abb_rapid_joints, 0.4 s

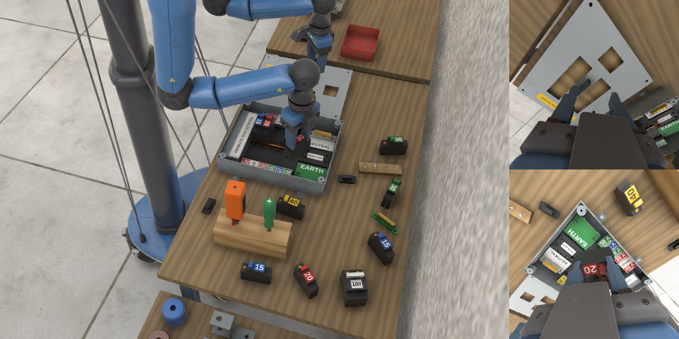R joints 5 -14 122 -1 -108 48, 341 -242 150, 0 -1 -100, -81 -59 0, 43. L joints -16 2 101 0 -104 32, 435 117 123, 0 0 -100, 29 -96 0, 60. Torso joints 845. Base. Camera 189 -1118 1102, 2 63 -78, 100 -4 0
T_ROB_R: MoveAbsJ [5.3,-14.0,122.4,-0.5,-108.2,48.3], vmax, fine, tool0;
T_ROB_R: g_MoveTo 43.1;
T_ROB_L: MoveAbsJ [-15.5,2.2,101.4,0.0,-103.6,32.4], vmax, fine, tool0;
T_ROB_L: g_MoveTo 60.1;
Set_torso [845.0];
Set_base [0.0,0.0,0.0];

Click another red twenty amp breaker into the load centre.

T_ROB_R: MoveAbsJ [-5.6,-23.6,128.9,-0.3,-105.5,33.1], vmax, fine, tool0;
T_ROB_R: g_MoveTo 33.2;
T_ROB_L: MoveAbsJ [-15.5,2.3,101.3,0.0,-103.5,32.4], vmax, fine, tool0;
Set_base [0.1,0.1,0.0];
